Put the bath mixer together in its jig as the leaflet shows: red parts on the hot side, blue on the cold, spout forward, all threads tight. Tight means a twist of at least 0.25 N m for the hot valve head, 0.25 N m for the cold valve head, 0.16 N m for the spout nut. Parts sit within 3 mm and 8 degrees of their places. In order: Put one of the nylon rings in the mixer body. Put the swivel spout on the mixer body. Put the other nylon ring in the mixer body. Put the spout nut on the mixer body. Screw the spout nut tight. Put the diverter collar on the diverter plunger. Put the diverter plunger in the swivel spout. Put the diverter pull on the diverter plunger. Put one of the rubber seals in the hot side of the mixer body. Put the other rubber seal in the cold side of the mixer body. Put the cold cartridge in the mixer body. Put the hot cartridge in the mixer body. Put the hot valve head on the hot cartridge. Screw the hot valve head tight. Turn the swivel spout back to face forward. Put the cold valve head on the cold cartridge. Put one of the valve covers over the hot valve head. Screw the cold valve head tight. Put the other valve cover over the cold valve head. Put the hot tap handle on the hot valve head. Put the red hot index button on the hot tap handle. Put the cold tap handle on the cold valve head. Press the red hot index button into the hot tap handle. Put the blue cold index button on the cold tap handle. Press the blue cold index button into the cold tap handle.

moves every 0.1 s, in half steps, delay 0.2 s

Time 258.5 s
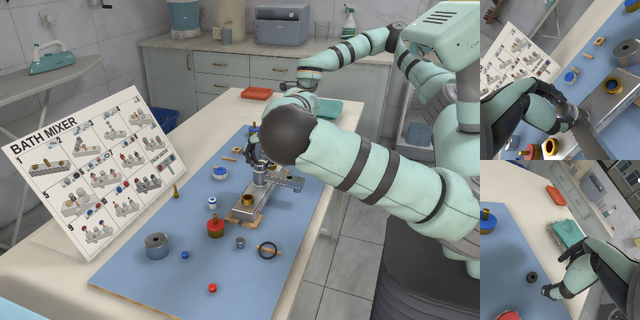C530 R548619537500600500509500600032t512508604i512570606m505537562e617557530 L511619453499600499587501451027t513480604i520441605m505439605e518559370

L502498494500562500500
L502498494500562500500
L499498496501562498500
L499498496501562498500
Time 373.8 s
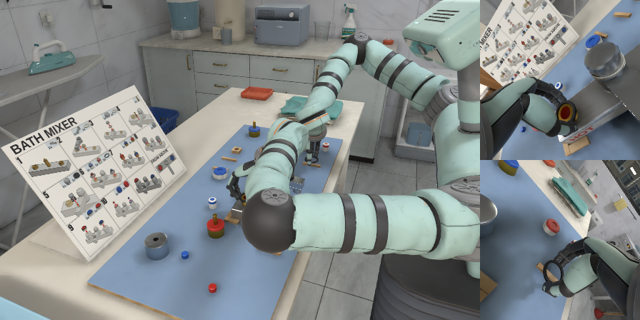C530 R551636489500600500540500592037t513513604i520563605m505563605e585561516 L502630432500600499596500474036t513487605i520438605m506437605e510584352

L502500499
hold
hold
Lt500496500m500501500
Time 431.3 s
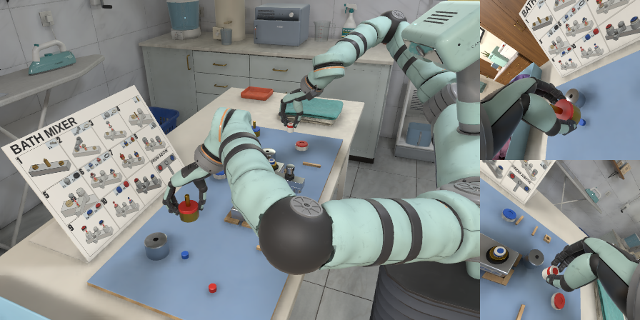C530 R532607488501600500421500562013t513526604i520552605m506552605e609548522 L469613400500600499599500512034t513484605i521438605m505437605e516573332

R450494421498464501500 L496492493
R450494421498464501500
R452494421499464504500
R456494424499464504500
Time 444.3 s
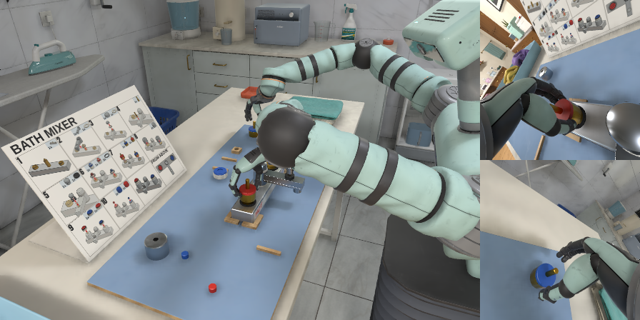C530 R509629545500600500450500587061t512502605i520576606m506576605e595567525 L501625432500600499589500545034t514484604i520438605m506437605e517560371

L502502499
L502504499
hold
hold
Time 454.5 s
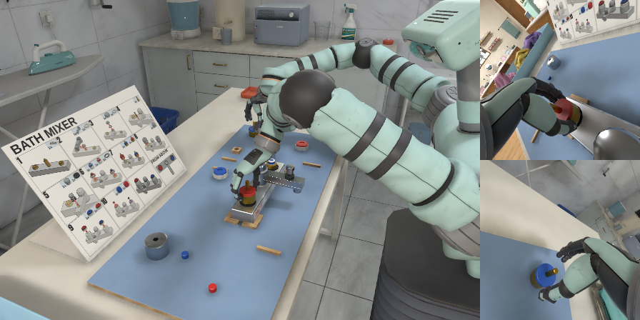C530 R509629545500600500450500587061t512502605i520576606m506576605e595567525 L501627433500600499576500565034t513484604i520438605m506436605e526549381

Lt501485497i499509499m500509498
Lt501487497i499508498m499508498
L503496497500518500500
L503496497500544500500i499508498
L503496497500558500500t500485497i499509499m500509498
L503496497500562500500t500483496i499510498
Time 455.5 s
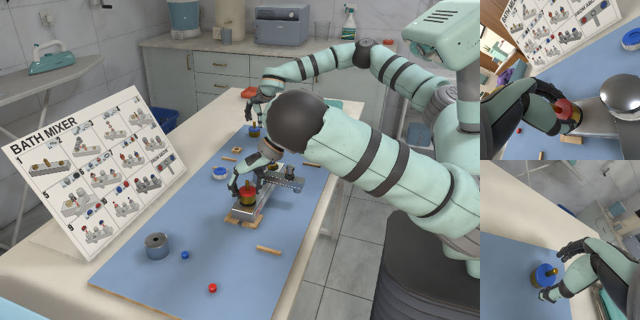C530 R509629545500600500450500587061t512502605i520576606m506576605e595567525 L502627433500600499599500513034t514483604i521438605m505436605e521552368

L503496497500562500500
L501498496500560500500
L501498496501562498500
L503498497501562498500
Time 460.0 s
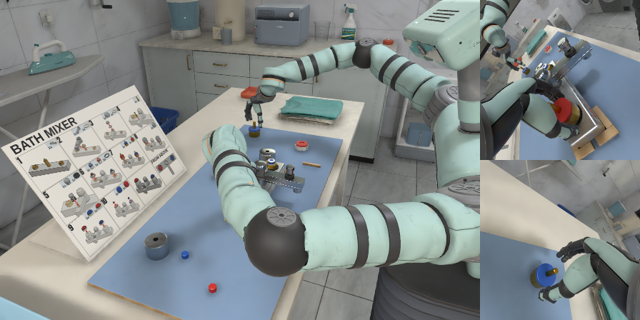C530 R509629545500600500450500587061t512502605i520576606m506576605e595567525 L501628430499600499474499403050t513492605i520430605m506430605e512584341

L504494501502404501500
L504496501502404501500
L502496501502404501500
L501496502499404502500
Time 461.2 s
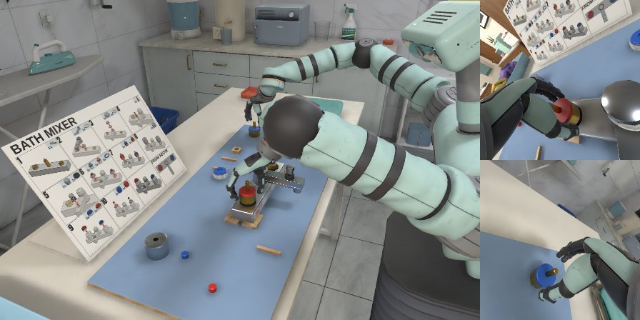C530 R509629545500600500450500587061t512502605i520576606m506576605e594567525 L501628433501600500590499544050t513492605i520430605m506430605e521553374

L502492499499480502500
hold
hold
hold
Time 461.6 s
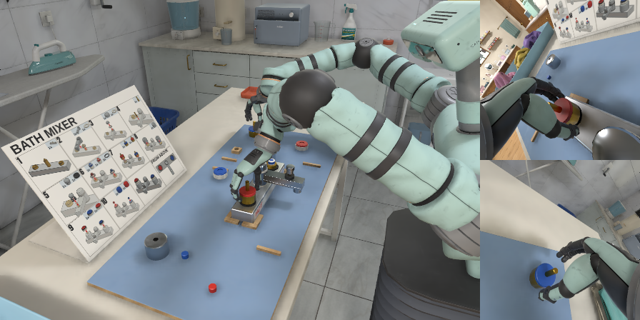C530 R509629545500600500450500587061t512502605i520576606m506576605e594567525 L501627433501600500576500566050t513492605i520430605m506430605e526549381

hold
Lt500495500i500505500m500505500
hold
Lt500495500i500505500m500505500
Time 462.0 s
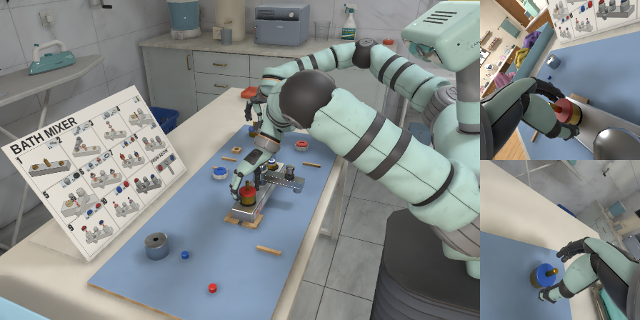C530 R509629545500600500450500587061t512502605i520576606m506576605e594567525 L501627433500600499576500565049t513492605i520430605m506430605e526549381

Lt500496500i500505500m500501500
Lt500496500i500506500
Lt500496500i500501500
Lt500498499i500502499m499503499
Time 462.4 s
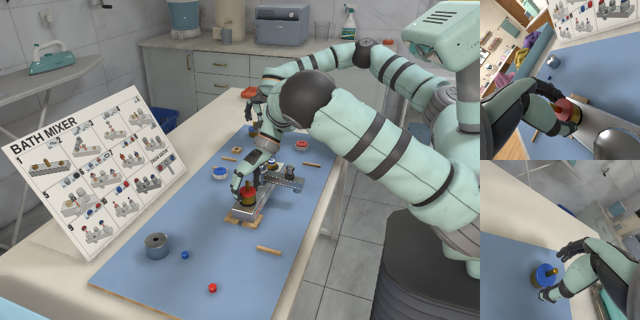C530 R509629545500600500450500587061t512502605i520576606m506576605e594567525 L501627433500600499576500565038t513486605i520436606m506434605e526549381

Lt501491499i499506499m499506499
Lt501484497i499510498m499509498
Lt501488498i499508499m500507499
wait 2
L502498499500514500500m500506498
L502498499500540500500
L503498497500556500500t500488498i499508499m500507498
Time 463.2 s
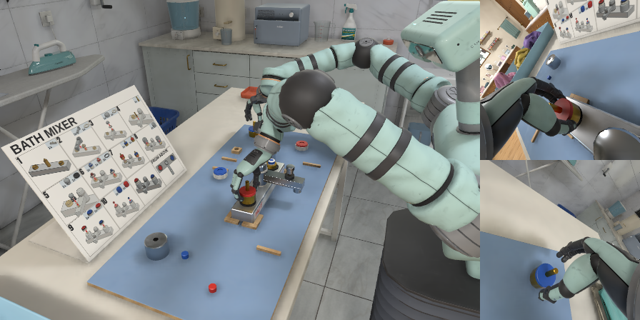C530 R509629545500600500450500587061t512502605i520576606m506576605e594567525 L501627433500600499577500564035t513484604i520437605m505435605e526549381

L503498497500560500500
L502498499502560501500t500486497i499509498m501508498
L503498497502562501500t500484496i498510498
L503498497500562500500t500486497i499508498
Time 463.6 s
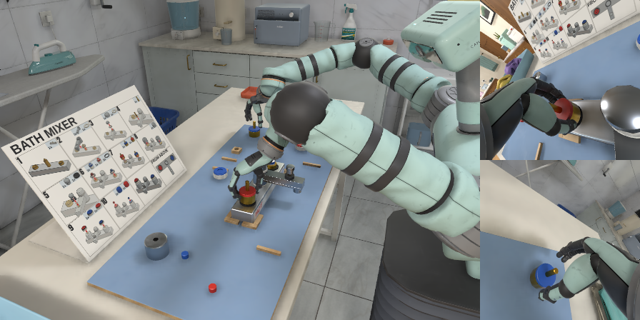C530 R509629545500600500450500587061t512502605i520576606m506576605e594567525 L502627433500600499596500527035t514484604i520437605m505435605e522551372

L503498497501560498500t499488498i499507499m500507499
L501498496501560498500t499486497i499508498m500508498
L501498496500562500500t500484496i499509498m500509498
L501498496500562500500t500483496i499510498
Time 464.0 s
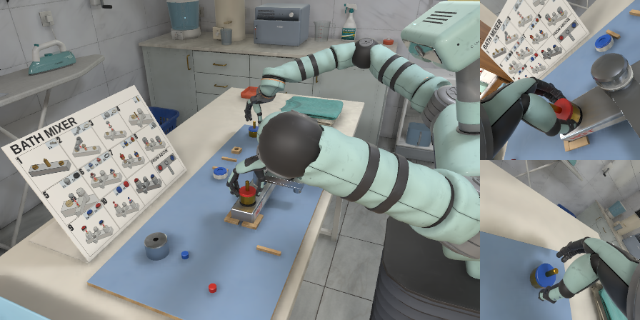C530 R509629545500600500450500587061t512502605i520576606m506576605e594567525 L502627432500600499598500480035t513484604i520437605m506435605e517557359

L501498496501560498500
L501498496502560499500
L501498496502562499500
L501498496501562498500
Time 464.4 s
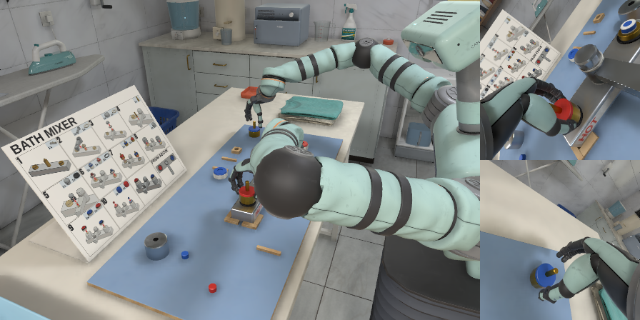C530 R509629545500600500450500587061t512502605i520576606m506576605e594567525 L502627432499600499578500438034t513484604i521438605m506436605e515564346

L501498498500560500500e500518479
L501498498500560500500
L501500498501562498500
L501500498501562498500
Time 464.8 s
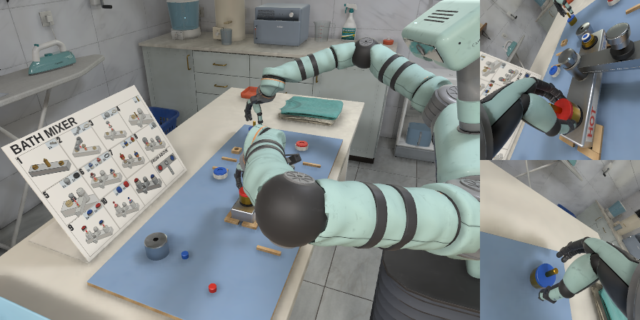C530 R509629545500600500450500587061t512502605i520576606m506576605e594567525 L502627431498600499541500409034t514484604i521438605m506436605e515569338

L501498498501560498500
L501498498501560498500
L501498498501562498500
L501498498501562498500
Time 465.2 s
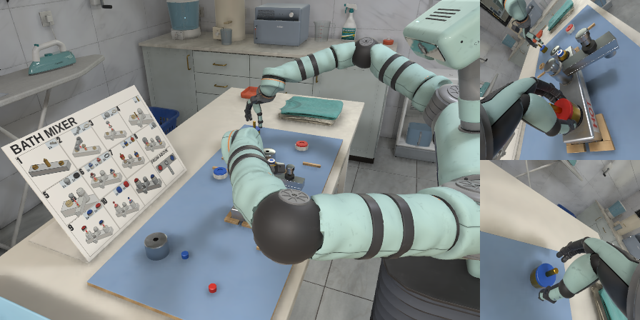C530 R509629545500600500450500587061t512502605i520576606m506576605e594567525 L502627431499600500490500401034t514484604i521438605m506436605e514577337

L501498498499562498500t498483496
L500500500499562498500
L500500500500562500500
L500498500500560500500
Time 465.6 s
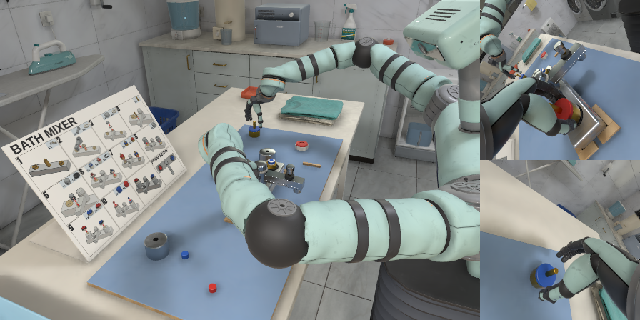C530 R509629545500600500450500587061t512502605i520576606m506576605e594566525 L501628430500600501445500416034t514484604i521438605m506436605e511584345

L500498500498560499500
L500498500498548499500e495518553
L500498500498524499500
hold
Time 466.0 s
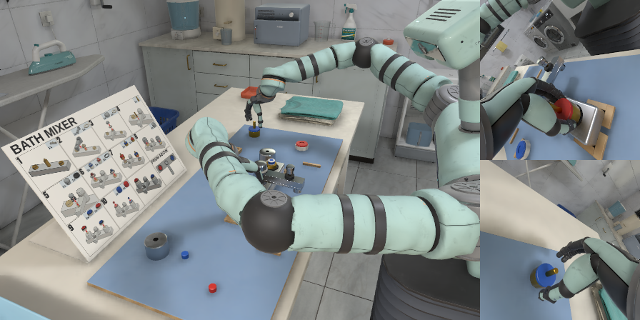C530 R509629545500600500450500587061t512502605i520576606m506576605e594566525 L501627430499600501417500444034t513484604i521438605m506436605e510586353

hold
hold
Lt499492498i499505499m500504499
Lt501500500i500500501m500501500
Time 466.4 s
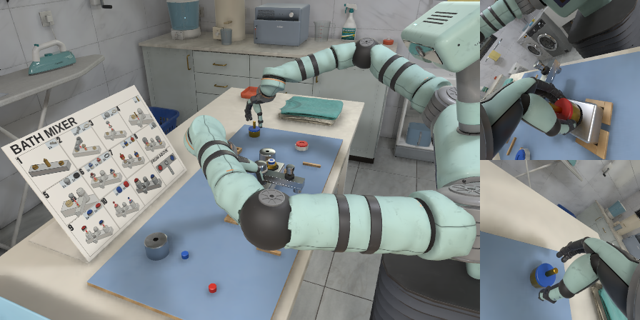C530 R509629545500600500450500587061t512502605i520576606m506576605e594567525 L500628430499600501414500449035t514484604i521437605m506435605e510587356

Lt500501500i500499500m500499500
Lt500501500i500499500m500499500
Lt499502500i500498499m500498500
Lt499503500i500498500m500498500
Lt499507500i499494500m500494500
Li499495500m500496500
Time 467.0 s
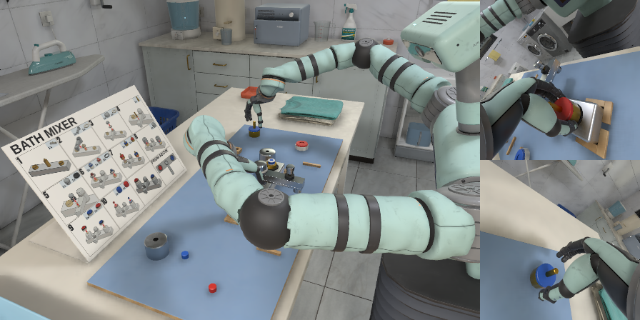C530 R509629545500600500450500587061t512502605i520576606m506576605e594567525 L500628430500600500414500449040t514486604i521434605m506433605e510587356

Li499497500m499498500
Lt500501500
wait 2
L505498497500458500500
L505498497500418500500
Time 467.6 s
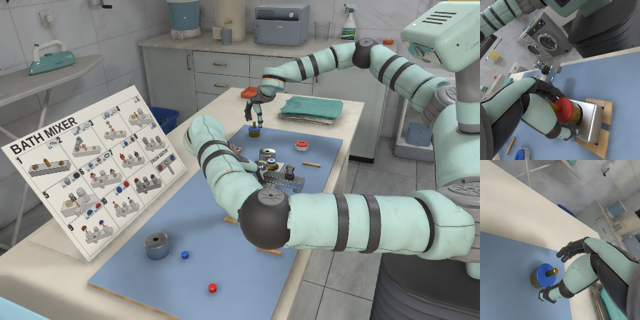C530 R509629545500600500450500587061t512502605i520576606m506576605e595567525 L500628430500600500414500449050t513492604i520429605m505429605e510587356

L503496497502406501500
L503496497502404501500
L502496499502404501500e515460450
L502496501502404501500
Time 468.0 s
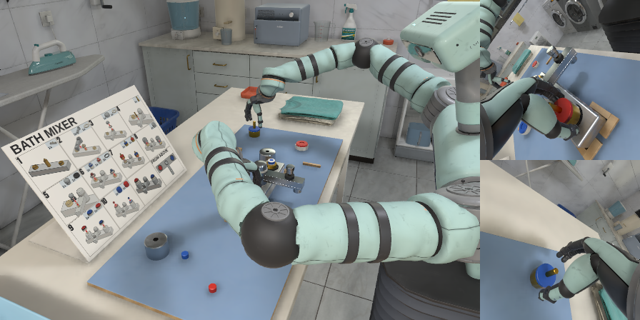C530 R509629545500600500450500587061t512502605i520576606m506576605e595567525 L501628430499600499456499410050t513492604i520429605m505429605e512584341

L504496501502404501500
L504498501502404501500
L503496503502404501500
L501496502502402501500
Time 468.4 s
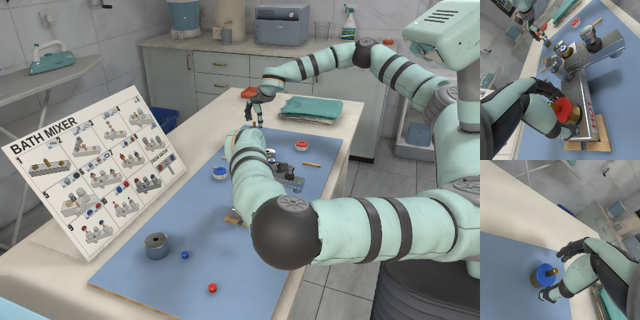C530 R509629545500600500450500587061t512502605i520576606m506576605e594567525 L502628431500600499519499402050t513492604i520429605m505429605e514575336

L499496502501402502500
L499496502499402502500
L502496501499404502500
L502494501499404502500e519450599
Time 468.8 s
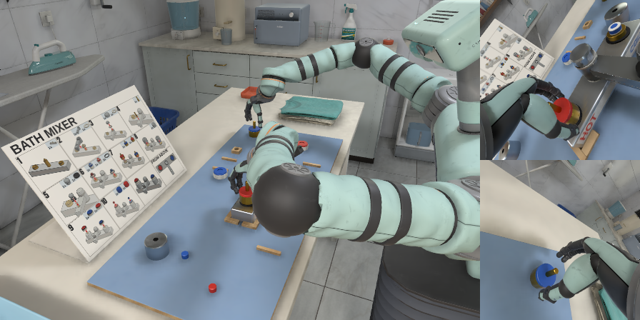C530 R509629545500600500450500587061t512502605i520576606m506576605e594567525 L502628432501600500580499440050t513492604i520429605m505429605e514567344

L500494500498402501500
L500494500498404501500
L500494500497404503500
L501496498498410501500e545468595
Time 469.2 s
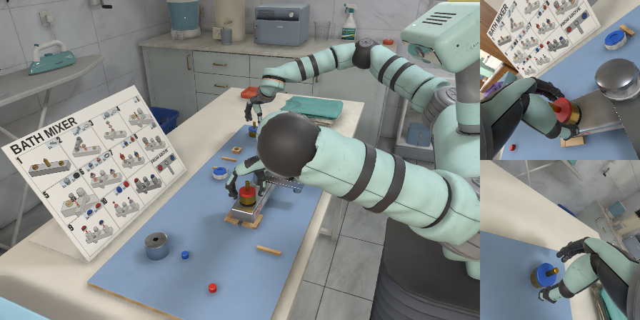C530 R509629545500600500450500587061t512502605i520576606m506576605e594567525 L502628433501600500598499519050t513492604i520429605m505429605e520555369

L501494498499444502500
hold
hold
L501498496500500500500
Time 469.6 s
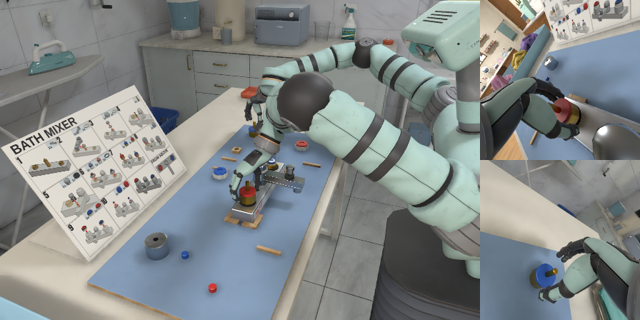C530 R509629545500600500450500587061t512502605i520576606m506576605e594567525 L501628433501600500577500564050t513492604i520429605m505429605e526550381

Lt500496500i500503500m500503500
Lt500494500i500505500m500505500
Li500505500m500505500
Lt500495500i500505500m500505500
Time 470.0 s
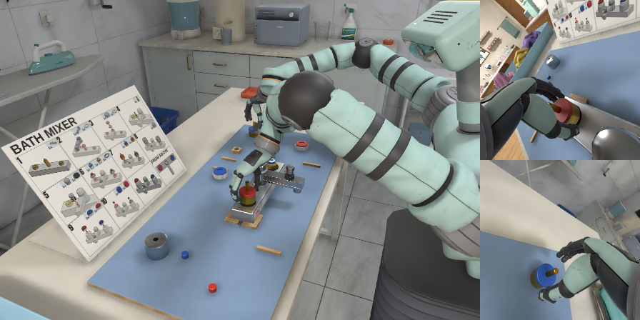C530 R509629545500600500450500587061t512502605i520576606m506576605e594567525 L501628433500600500576500565047t513490604i520431605m505430605e526550381

Li500505500m500505500
Lt499496500i500499500m501500500
Lt500497500i500502500m500502499
Lt500490498i499505499m500506498
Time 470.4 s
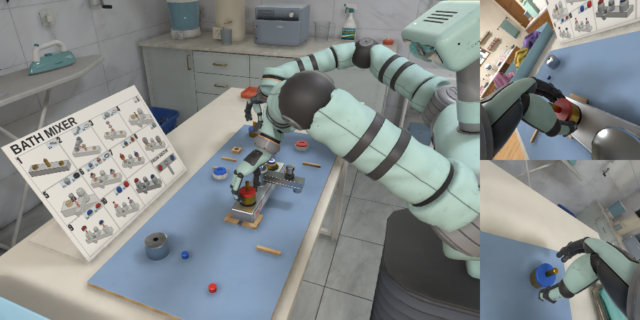C530 R509629545500600500450500587061t512502605i520576606m506576605e594567525 L501628433500600500576500565038t513486604i520436605m505435606e526550381

Lt501483496i499510498m500510497
L501496498t501482496i499510498
Lt501482496i499510499m500511498
hold
L501496498500504500500
L502496499500526500500i499510498
L503496497500550500500
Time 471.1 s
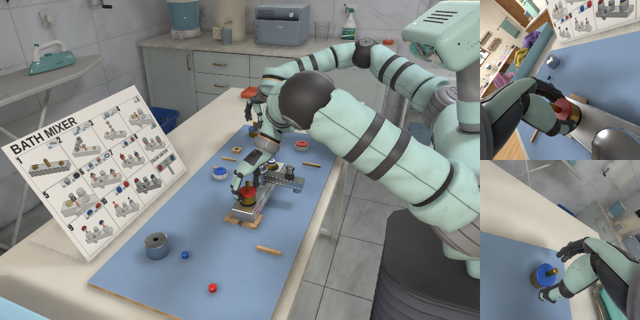C530 R509629545500600500450500587061t512502605i520576606m506576605e594567525 L501628433500600499577500564035t513484604i520437606m505436605e526550381

L503496497500560500500
L503496497500560500500
L503496497502560501500
L503498497502562501500
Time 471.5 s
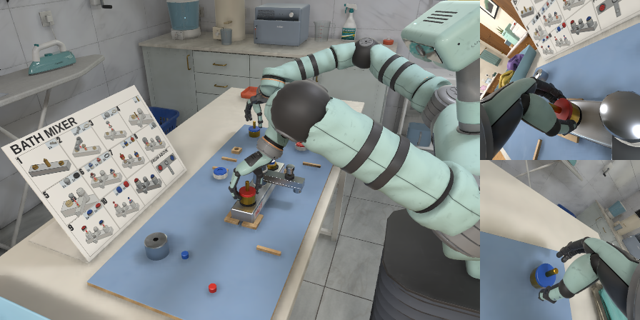C530 R509629545500600500450500587061t512502605i520576606m506576605e594567525 L501628433500600499594500533035t513484604i520437605m505436606e523551374

L502498499500562500500
L501498498501560498500
L501498496501560498500
L501498496500562500500
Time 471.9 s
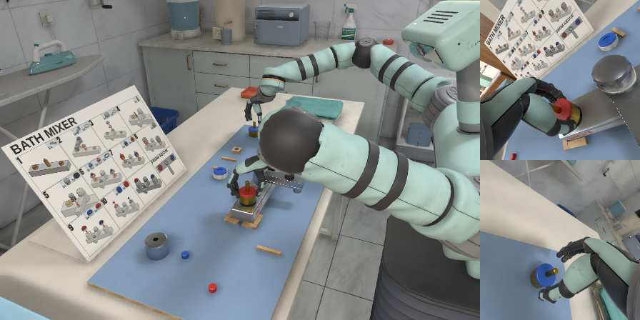C530 R509629545500600500450500587061t512502605i520576606m506576605e594567525 L502628432500600499598500480035t513484604i520437605m505436606e517558357

L501498498500562500500
L502498499502560499500
L503498497502560499500
L501498496500562500500e500520465
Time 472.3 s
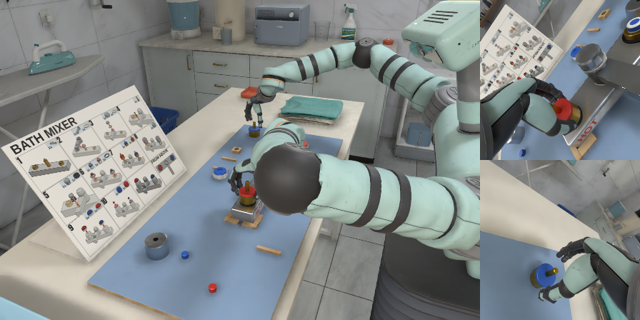C530 R509629545500600500450500587061t512502605i520576606m506576605e594567525 L502628432499600499582500442035t514484604i520437605m505436606e515564347

L501498498500562500500
L502498499501560498500
L503498497501560498500
L501498496501562498500
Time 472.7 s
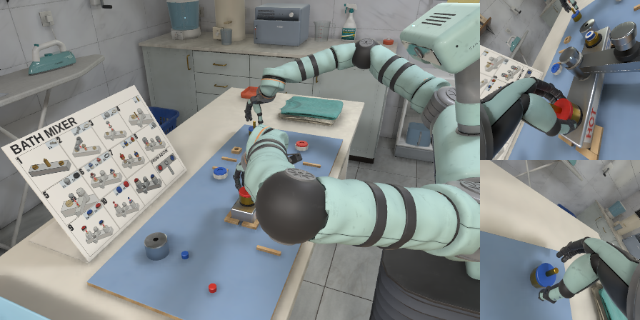C530 R509629545500600500450500587061t512502605i520576606m506576605e594567525 L502628431499600500547500412035t514484604i520438605m505436606e515568339

L501498498500562500500
L501498498500562500500
L501498498501562498500
L501500498499562498500
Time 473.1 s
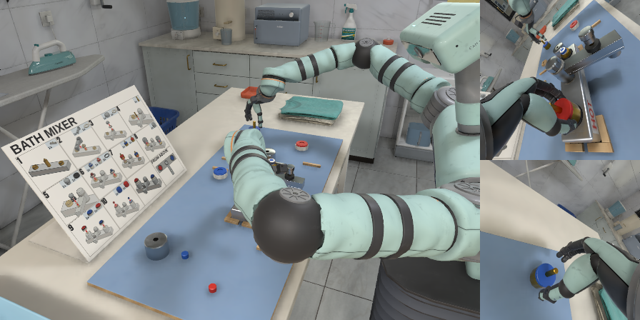C530 R509629545500600500450500587061t512502605i520576606m506576605e595567525 L502628431499600500495500400035t514484604i521437605m505436606e514576337

L501500498498562499500
L501500498500562500500
L501500498500562500500
L501500498498562499500e494514557
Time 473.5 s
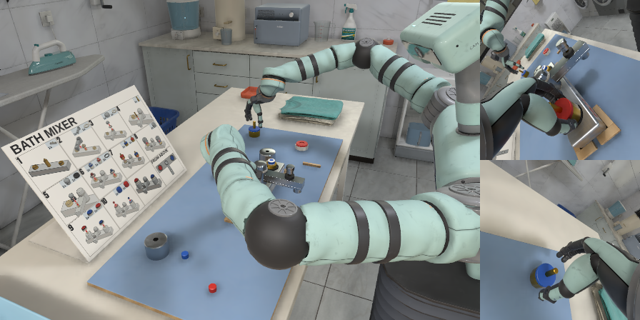C530 R509629545500600500450500587061t512502605i520576606m506576605e594567525 L501628430499600501456500410034t515484604i521437605m505436606e512582341

L501498498498562499500
L501498498498558499500e496522562
L501500498498536499500
Lt498482495
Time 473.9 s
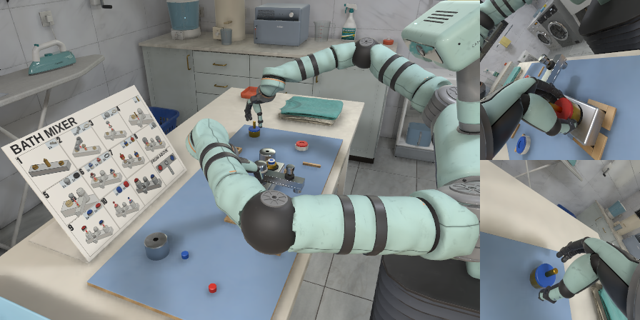C530 R509629545500600500450500587061t512502605i520576606m506576605e594567525 L500628430500600501420501440034t515484604i521437605m505436606e510585351

hold
hold
L502498499t499487497i499507499m500507498
Lt500496500i500502500m500503500
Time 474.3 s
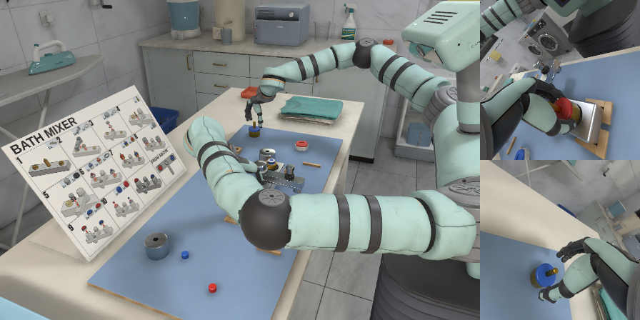C530 R509629545500600500450500587061t512502605i520576606m506576605e594567525 L500628430500600501414501449034t514483604i521437605m505436606e510587356

Lt501500500i500499500m500499500
Lt500501500i500499500m500499500
Lt500501500i500498500m500498500
Lt500502500i500498500m500498500
Lt500506500i499494500m500495500
Lt499506500
Li499497500
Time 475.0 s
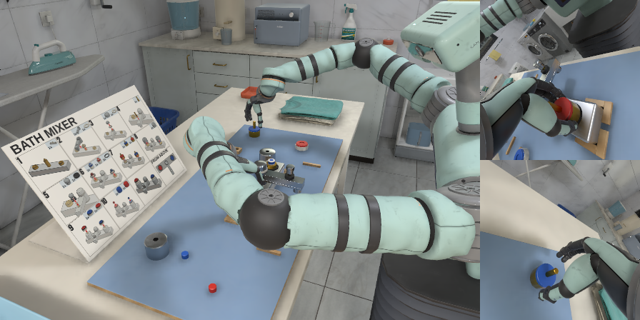C530 R509629545500600500450500587061t512502605i520576606m506576605e594567525 L500628430500600500414500449041t514486604i521434605m505433606e510587356

Lt499502500
Lt499501500
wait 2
L502498499500460500500m501500499
L502498499500418500500
L501496496502404501500
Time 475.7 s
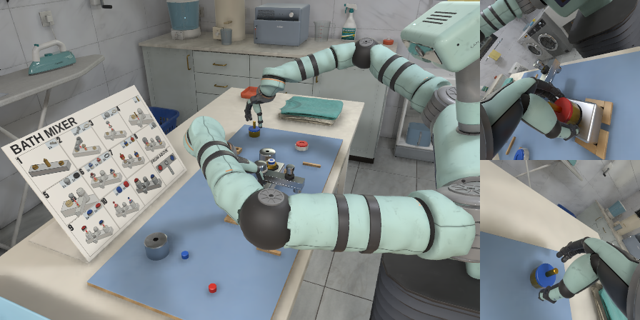C530 R509629545500600500450500587061t512502605i520576606m506576605e595567525 L500628430500600500414500449050t513492604i520429605m505429606e510587356

L503496497502404501500
L502496499502404501500
L502496501502404501500
L504496501502404501500
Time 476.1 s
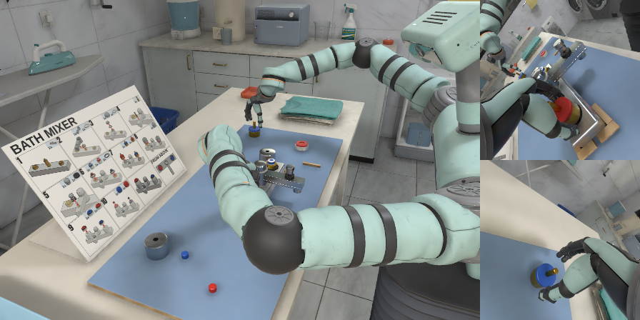C530 R509629545500600500450500587061t512502605i520576606m506576605e595567525 L501628430500600499474499403050t513492604i520429605m506429605e512582338

L504494501502404501500
L504494501500404500500
L502496501499404502500e499460546
L501496502501404502500
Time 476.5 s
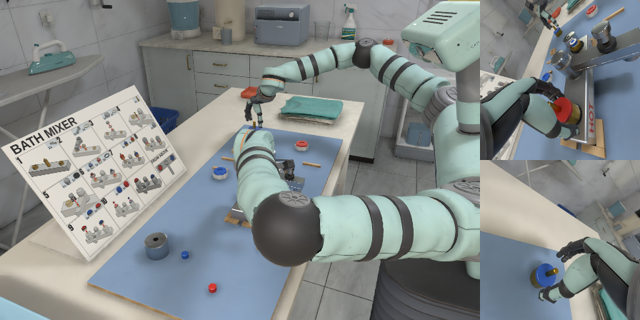C530 R509629545500600500450500587061t512502605i520576606m506576605e594567525 L502628431500600499537499407050t513492604i520429605m506429605e514574337

L499496502499404502500
L499494502499404502500
L502496501499402502500
L502496501498402501500
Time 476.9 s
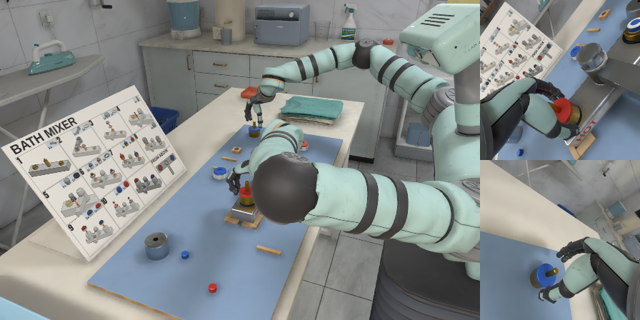C530 R509629545500600500450500587061t512502605i520576606m506576605e595567525 L502628432501600500590499456050t513492604i520429605m506429605e514565348

L501496498498404501500
L501496498498404501500
L501496498498412501500e548462598
L501494498498444501500
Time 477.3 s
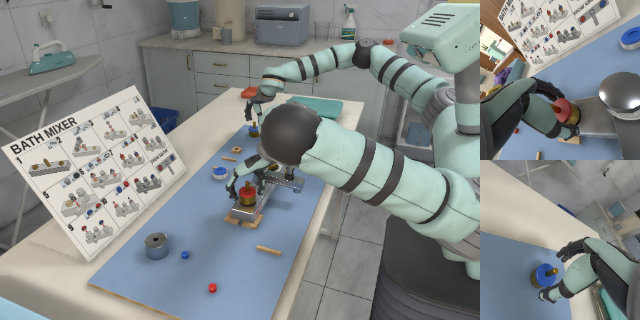C530 R509629545500600500450500587061t512502605i520576606m506576605e595567525 L501628433501600501596499528050t513492604i520429605m506429605e519556369

hold
L501498496
hold
hold
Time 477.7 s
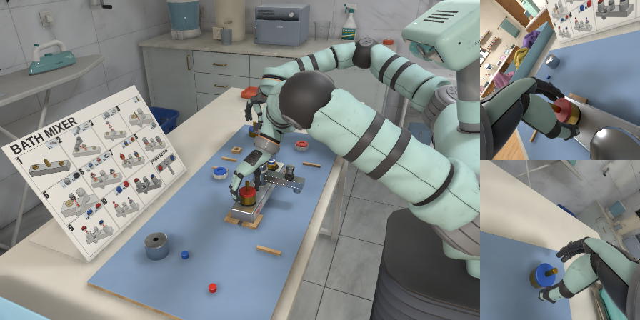C530 R509629545500600500450500587061t512502605i520576606m506576605e594567525 L501628433501600500576500565050t513492604i520429605m506429605e526550382

hold
Lt500495500i500505500m500505500
hold
Lt500495500i500505500m500505500
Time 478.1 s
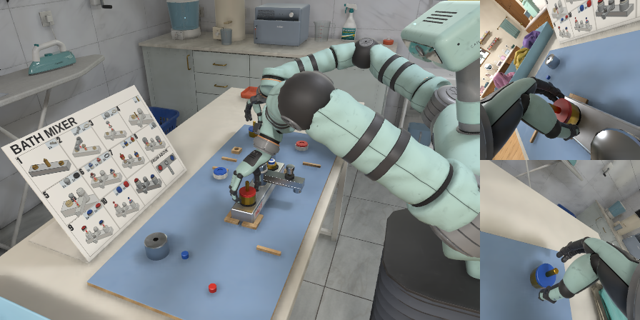C530 R509629545500600500450500587061t512502605i520576606m506576605e594567525 L501628433501600499576500565050t513492604i520430605m506429605e526550382

Lt500496500i500505500m500505500
Lt500496500i500505500
Lt500496500i500505500m500499500
Lt500498500i500502500m500501500
